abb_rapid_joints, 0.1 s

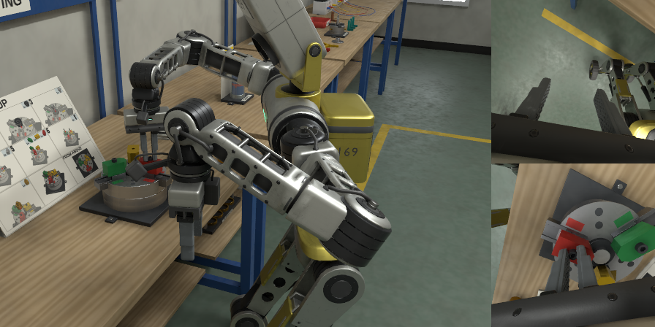R joints 105 33 -95 109 -77 89 151, 394 -92 142, -1 0 -100, 97 24 -1, 12. L joints 84 99 -54 122 108 -115 19, 260 420 222, 0 0 -100, -13 -99 0, 62. Torso joints 394. Base. Camera 210 1190 725, -4 -90 -43, -100 4 2
T_ROB_R: MoveAbsJ [105.0,32.6,-95.5,108.6,-76.8,88.7,151.5], vmax, fine, tool0;
T_ROB_R: g_MoveTo 11.8;
T_ROB_L: MoveAbsJ [84.0,99.1,-53.7,121.5,107.8,-114.9,18.9], vmax, fine, tool0;
T_ROB_L: g_MoveTo 61.5;
Set_torso [394.3];
Set_base [0.0,0.0,0.0];

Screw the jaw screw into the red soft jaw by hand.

T_ROB_R: MoveAbsJ [105.1,32.6,-95.6,108.6,-77.1,88.5,152.9], vmax, fine, tool0;
T_ROB_R: g_MoveTo 0.0;
T_ROB_L: MoveAbsJ [84.0,99.1,-53.7,121.5,107.8,-114.9,19.0], vmax, fine, tool0;
Set_base [-0.1,0.0,0.0];
